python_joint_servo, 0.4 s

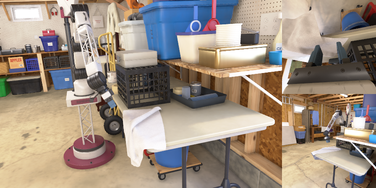R joints 85 35 5 100 38 45 -112, 178 -891 825, 44 -1 -90, 3 100 0, 42. Camera -3 -2274 1270, 25 93 -27, 96 -28 -6
arm.servo_j([1.486, 0.605, 0.080, 1.737, 0.664, 0.784, -1.955])
arm.gripper.move(0.042)

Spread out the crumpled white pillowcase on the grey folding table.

arm.servo_j([1.530, 0.590, 0.126, 1.775, 0.916, 0.672, -1.987])
arm.gripper.move(0.050)
